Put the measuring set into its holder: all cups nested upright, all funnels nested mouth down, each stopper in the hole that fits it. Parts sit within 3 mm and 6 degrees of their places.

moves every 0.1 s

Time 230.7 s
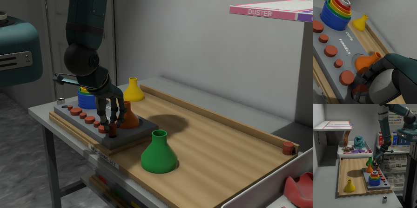C522 R473598455500600499548500588017t515530624i521561625m504563625e470458443

R500502498501497497500
R500502498500498498500
hold
R499500499
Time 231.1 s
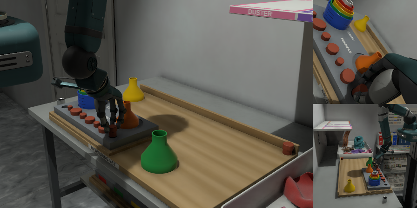C522 R473598454503600500546498589017t515530624i521561625m504563625e471460444

hold
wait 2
R501501500
R501501501
R500502500
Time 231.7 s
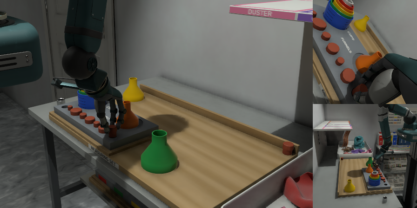C522 R473599454503600500546499589017t515530624i521561625m504563625e471460444

R500503500
R500503500
R500503499
R500504499
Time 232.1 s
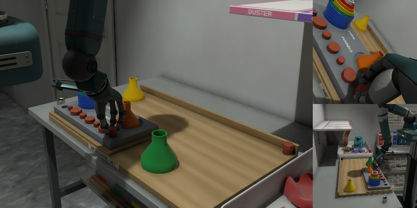C522 R473600454503600500546499589017t515530624i521561625m504563625e471461444

R500504500
R500503500
R500503500
R500503500
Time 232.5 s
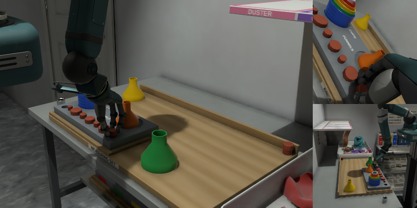C522 R473602454503600500546499589017t515530624i521561625m504563625e471463445

R500502500
R500502500
R501502500
hold
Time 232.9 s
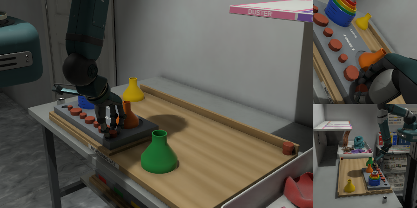C522 R473602454503600500546499589017t516530624i521561625m504563625e472464445

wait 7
Rt500505499i500497499m500497499
Rt501500500i500499500m500499500
Rt500498500i500502500m500502500
Rt500496500i500504500m500504500
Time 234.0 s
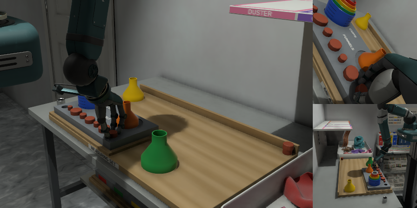C522 R474602454503600500546499589019t516529624i521562625m504564626e472464445

Rt500492500i500510500m500509500
Rt499491500i500510500m500507500
Rt499491500i500506500m500504500
hold
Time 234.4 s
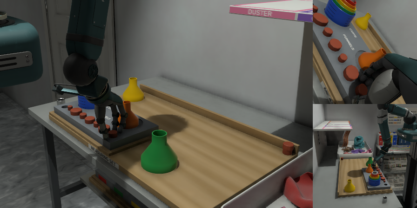C522 R474603454503600500546499589037t515521624i521572625m504572625e472464445

Rt499500500
Rt500503500
hold
hold
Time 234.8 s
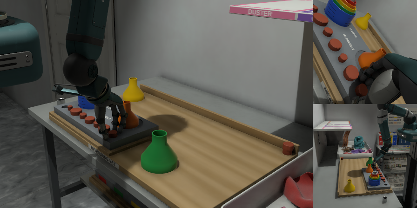C522 R474603454503600500546499589037t515521624i522572625m504572625e472464445

R500496501
R499491501
R499487500
R499486499
